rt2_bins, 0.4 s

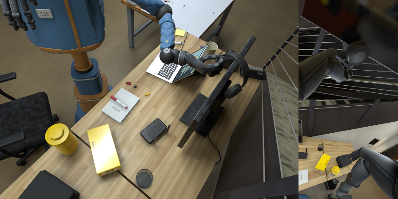R 366 12 685, 0 0 -100, 100 0 0, 96, tips 17 -13 122, 29 106 124, 6 107 125, -18 107 121. L 439 687 493, -14 92 35, -98 -19 11, 1, tips 17 -39 122, 24 -55 124, 6 -57 124, -14 -64 120. Camera 948 286 1083, -50 12 -86, 14 99 5

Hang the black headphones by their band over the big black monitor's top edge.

0 128 128 128 128 128 128 0 128 128 128 128 128 128 128 128 128 128 128 128 128 128 61 130 127 130 255 128 128 128 128 128 128 128 128 128 128 128 128
